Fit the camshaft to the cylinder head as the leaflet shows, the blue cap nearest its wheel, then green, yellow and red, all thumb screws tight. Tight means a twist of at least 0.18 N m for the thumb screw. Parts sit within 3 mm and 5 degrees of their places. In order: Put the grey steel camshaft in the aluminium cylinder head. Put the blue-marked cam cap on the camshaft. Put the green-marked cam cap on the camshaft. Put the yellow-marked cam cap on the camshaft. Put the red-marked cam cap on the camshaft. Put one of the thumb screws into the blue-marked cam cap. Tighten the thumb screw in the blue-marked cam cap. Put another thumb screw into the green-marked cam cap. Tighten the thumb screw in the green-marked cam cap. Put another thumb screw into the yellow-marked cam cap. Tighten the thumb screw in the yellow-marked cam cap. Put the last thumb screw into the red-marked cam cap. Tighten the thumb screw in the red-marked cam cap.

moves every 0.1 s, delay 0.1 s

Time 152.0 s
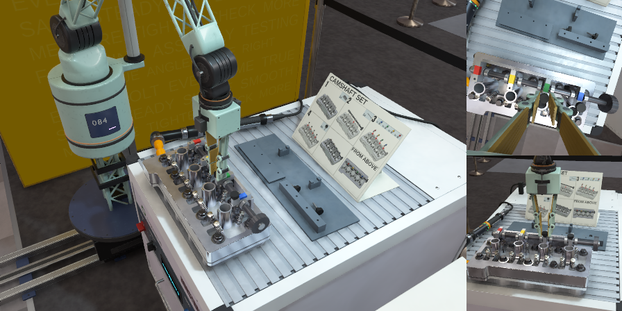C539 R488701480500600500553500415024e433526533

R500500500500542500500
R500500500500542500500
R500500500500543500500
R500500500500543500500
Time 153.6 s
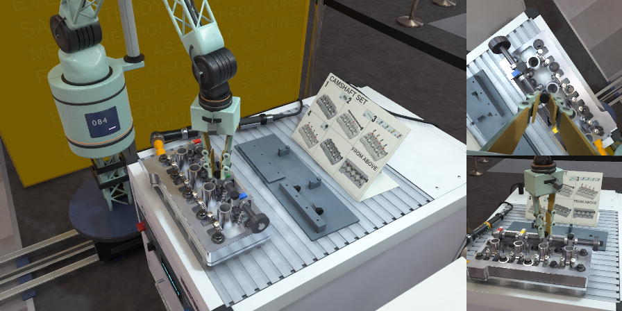C539 R488701480500600500405500531024e433526533

R500503500500543500500
R500503500500543500500
R500504500500542500500
R500504500500542500500
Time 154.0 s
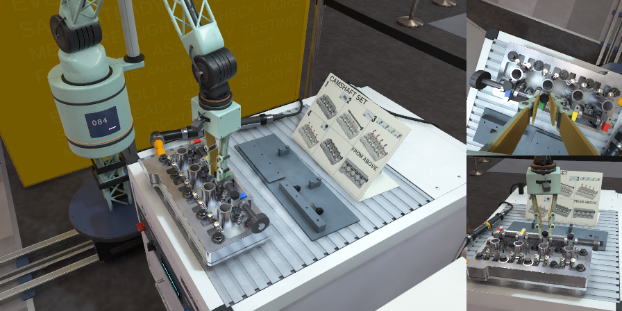C539 R488701480500600500434500575024e433526533

R500504500500542500500
R500504500500542500500
R500504500500542500500
R500504500500543500500
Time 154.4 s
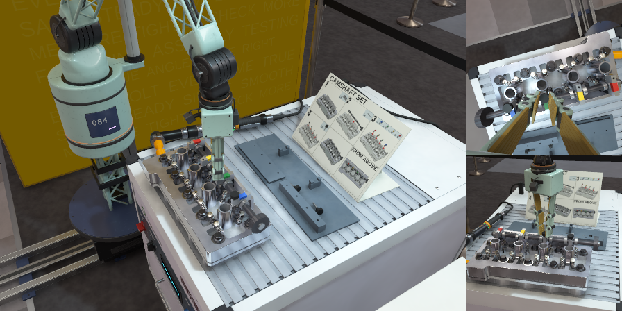C539 R488701480500600500496500600024e433526533

R500504500500543500500
R500504500500540500500
R500504500500527500500
hold
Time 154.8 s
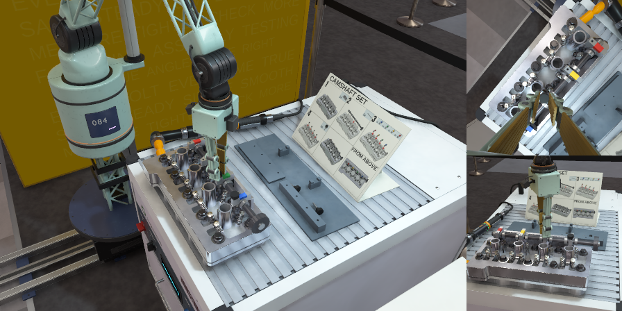C539 R488701480500600500552500586024e433526533

hold
hold
R500504500500499500510
R500504500500499500508
hold
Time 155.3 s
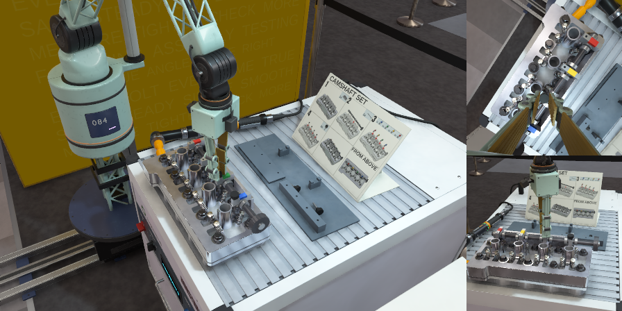C539 R488701480500600500556500583025e433526533

R500500500500500500500
R500498500500492500500
R500499500500476500500
R500500500500463500500
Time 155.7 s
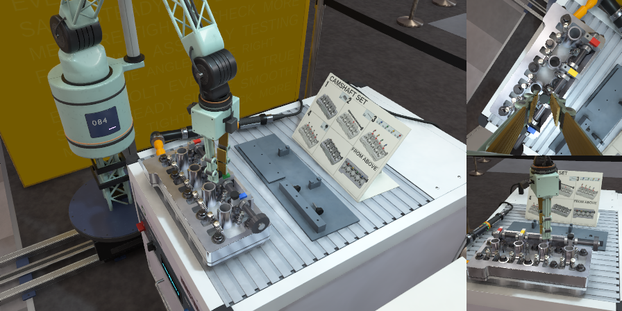C539 R488702480500600500552500585034e434526533

R500500500500458500500
R500500500500458500500
R500500500500458500500
R500500500500458500500
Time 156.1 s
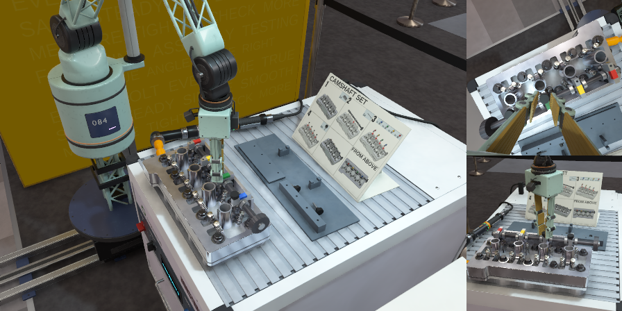C539 R488702480500600500506500600032e434526533

R500500500500457500500
R500499500500457500500
R500499500500458500500
R500500500500458500500
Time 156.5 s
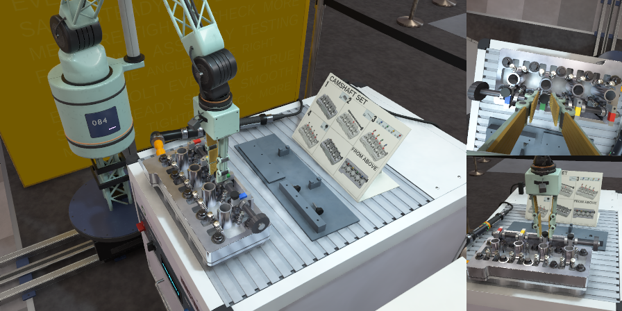C539 R488702480500600500442500581032e434526533

R500500500500458500500
R500500500500458500500
R500500500500458500500
R500500500500458500500
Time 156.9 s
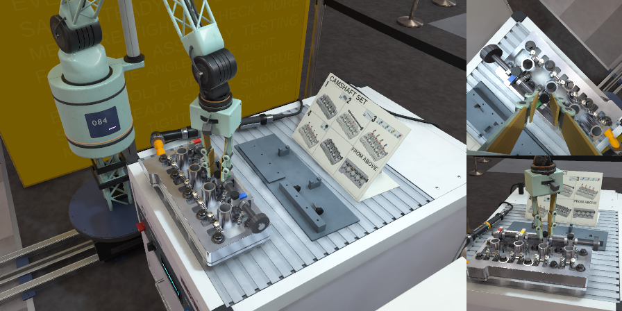C539 R488701480500600500406500534032e434526533

R500500500500458500500
R500499500500457500500
R500499500500457500500
R500500500500458500500
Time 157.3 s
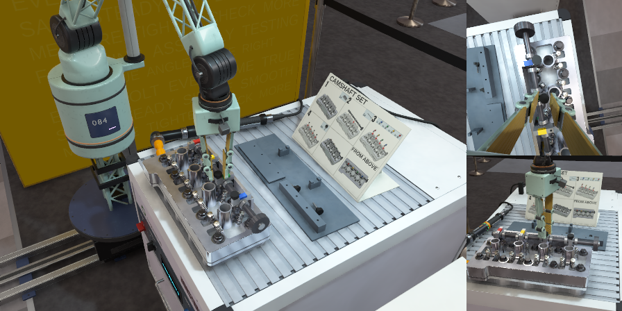C539 R488701480500600500402500481032e434526533

R500500500500458500500
R500500500500458500500
R500499500500458500500
R500500500500458500500
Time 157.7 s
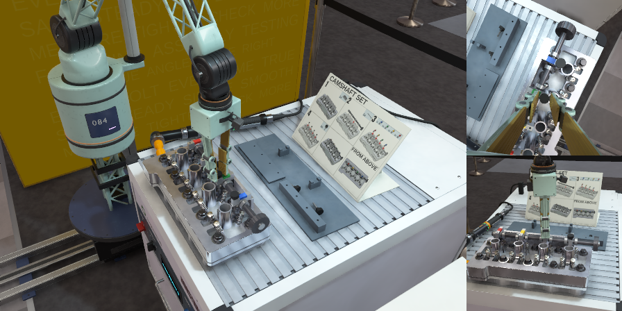C539 R488701480500600500436500423032e433526533

R500500500500458500500
R500500500500458500500
R500500500500458500500
R500500500500457500500
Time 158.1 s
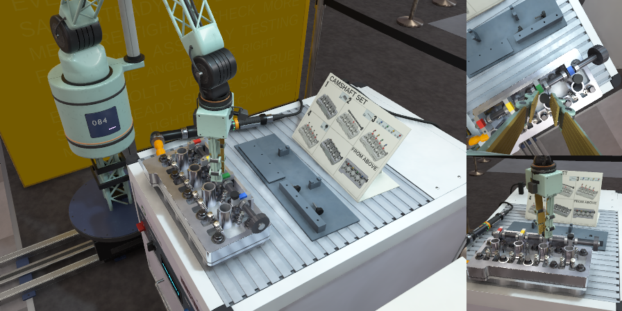C539 R488701480500600500491500400032e433526533

R500500500500457500500
R500499500500458500500
R500499500500458500500
R500500500500458500500
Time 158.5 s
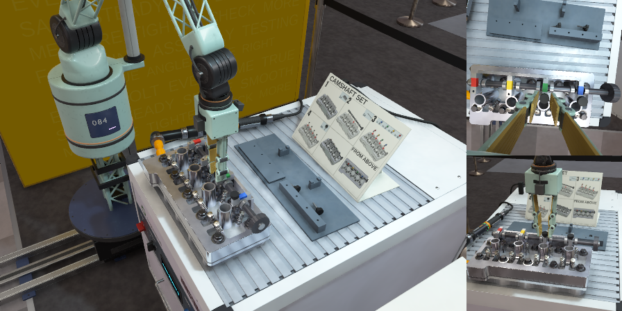C539 R488701480500600501544501410032e434526533

R500500500500458500500
R500500500500458500500
R500499500500458499500
R500500500500458499500
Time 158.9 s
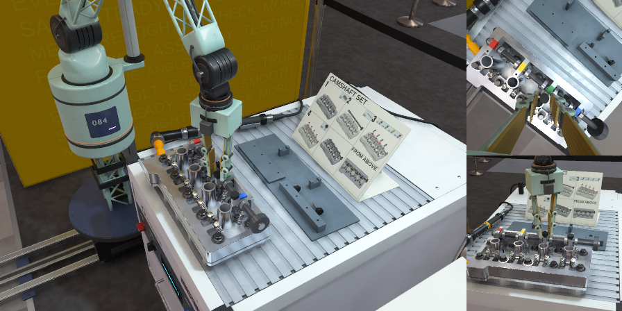C539 R488701480500600500591501458032e434526533

R500500499500458500500
R500500500500457500500
R500500500500460500500
R499499500500475500500
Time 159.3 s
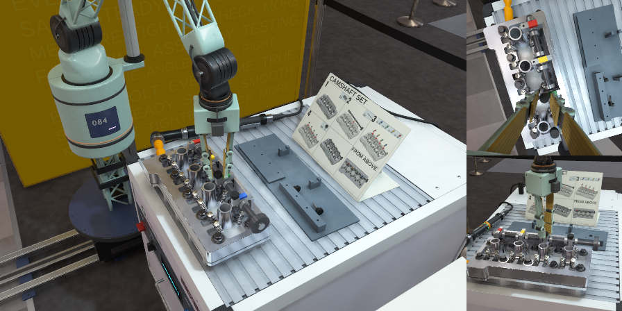C539 R488701480500600500598500518032e433526533

R500500500500491500500
R500500500
R500500500500500500468
hold
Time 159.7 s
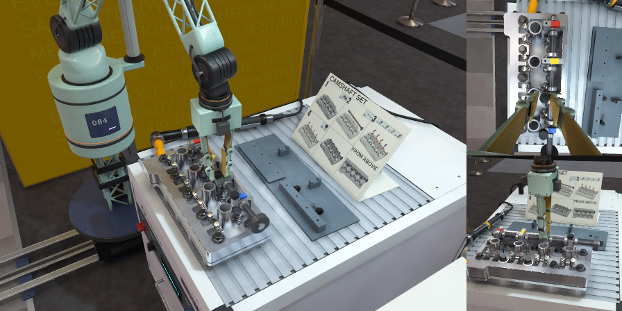C539 R488701480500600500592500539032e433526533

hold
hold
hold
hold
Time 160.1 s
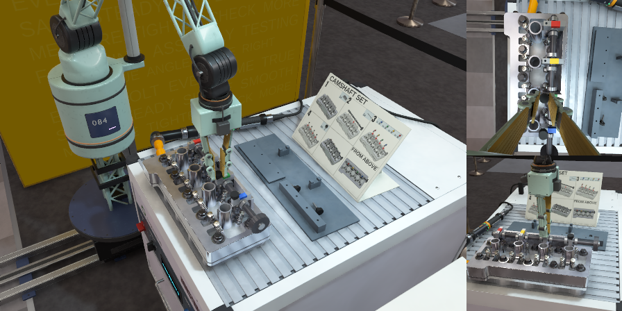C539 R488701480500600500592500540024e433526533

R500500500500503500500
R500500500500517500500
R500500500500533500500
R500500500500541500500
R500500500500542500500
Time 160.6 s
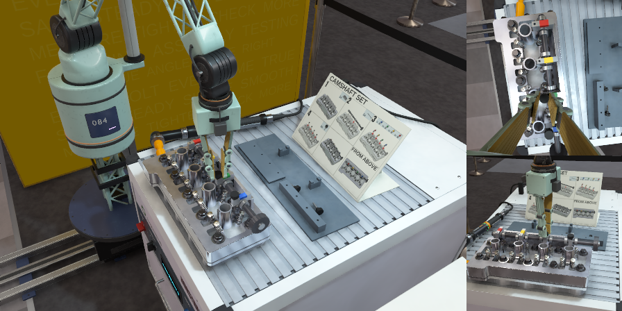C539 R488701480500600500599500517024e433526533

R500500500500542500500
R500500500500543500500
R500500500500543500500
R500500500500542500500
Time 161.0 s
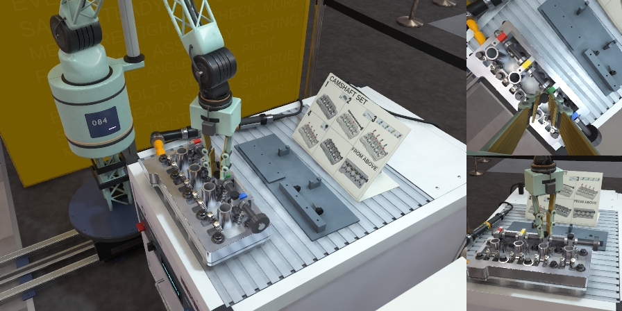C539 R488701480500600500591500457024e433526533

R500500500500542500500
R500500500500542500500
R500500500500542500500
R500500500500542500500
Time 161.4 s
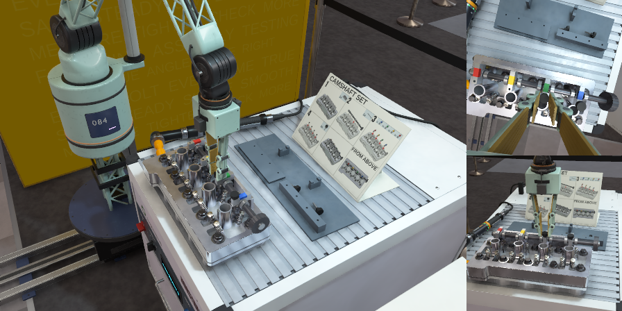C539 R488701480500600500550500413024e433526533

R500500500500543500500
R500500500500543500500
R500500500500542500500
R500500500500542500500
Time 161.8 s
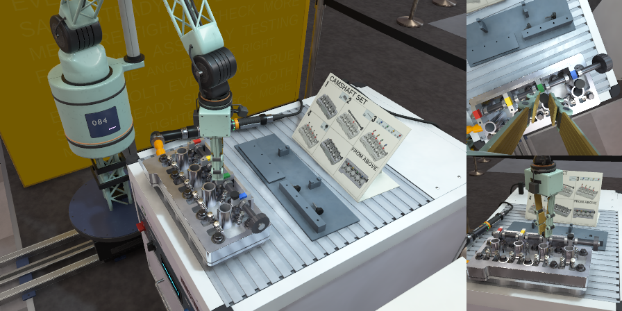C539 R488701480500600500491500400024e433526533

R500500500500542500500
R500500500500542500500
R500500500500542500500
R500500500500543500500
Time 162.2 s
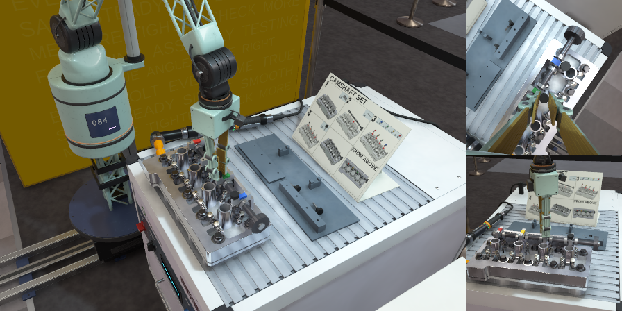C539 R488701480500600500442500418024e433526533

R500500500500543500500
R500501500500542500500
R500501500500542500500
R500501500500542500500
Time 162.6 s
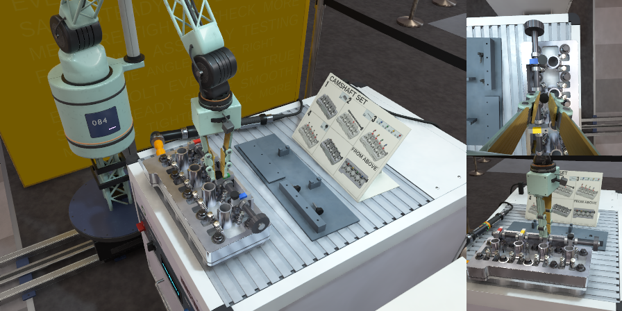C539 R488701480500600500404500474024e433526533

R500502500500543500500
R500502500500543500500
R500503500500543500500
R500503500500543500500
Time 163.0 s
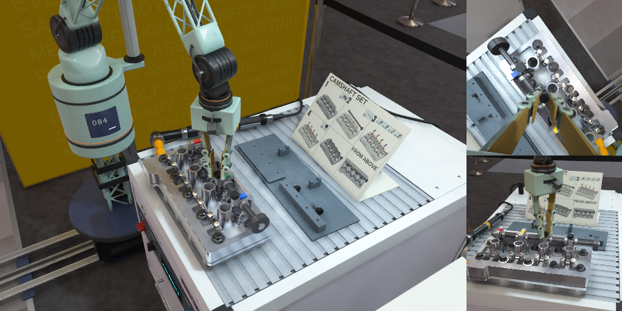C539 R488701480500600500403500526025e434526533

R500503500500544500500
R500503500500544499500
R500503500500544499500
R500502500500543500500
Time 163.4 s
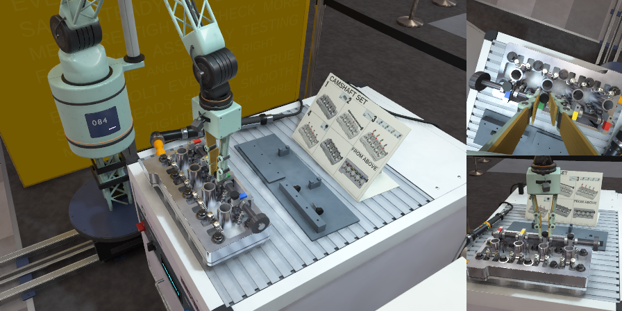C539 R488701480500600500441500581025e434526533

R500502500501544500500
R500502500500544500500
R500502500501543500500
R500502500501543500500
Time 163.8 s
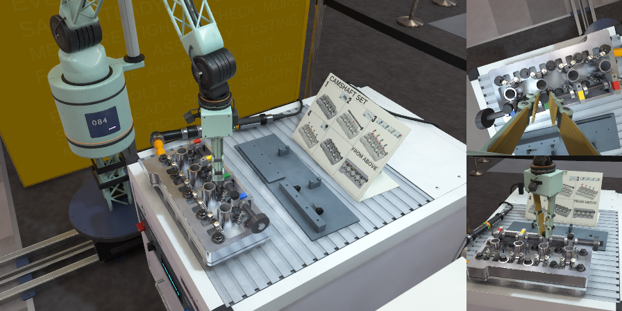C539 R488701480500600500498500600025e434526533

R500501500500543500500
R500501500499533500500
R500500500500517500500
R500500500
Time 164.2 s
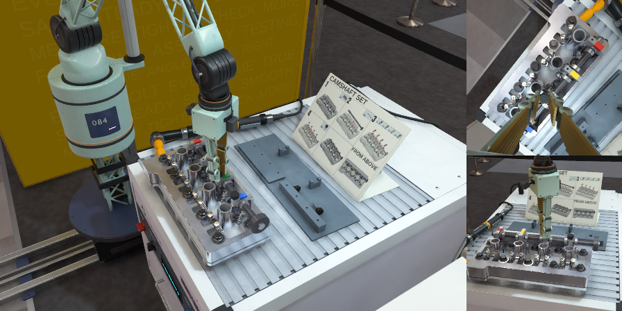C539 R488702480500600500551500586024e434526533

hold
R500500500500501500512
hold
hold
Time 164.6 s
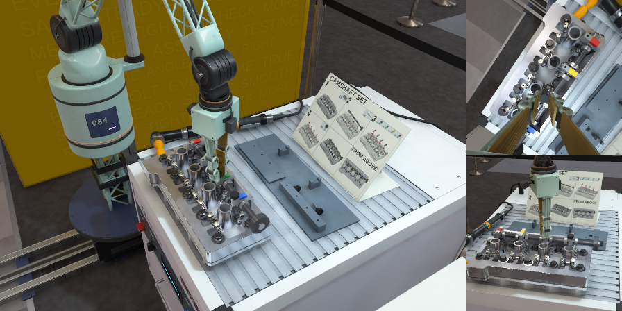C539 R488702480500600500555500584025e434526533

hold
hold
hold
R500488500499500499500
R504479500498499498500
